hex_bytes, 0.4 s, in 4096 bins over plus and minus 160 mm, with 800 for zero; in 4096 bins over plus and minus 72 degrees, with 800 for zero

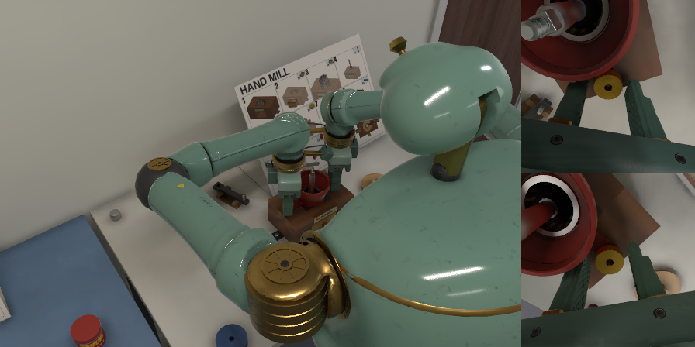R 157 833 858, -1 100 1, -2 -1 100, 39. L 42 833 779, -1 100 0, 2 0 -100, 38. Base. Camera 1731, -2 69 73, 100 2 0

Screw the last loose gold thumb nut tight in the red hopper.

7FC8048048057FE2D0B888067F97FE7FF8032D0B89800800800
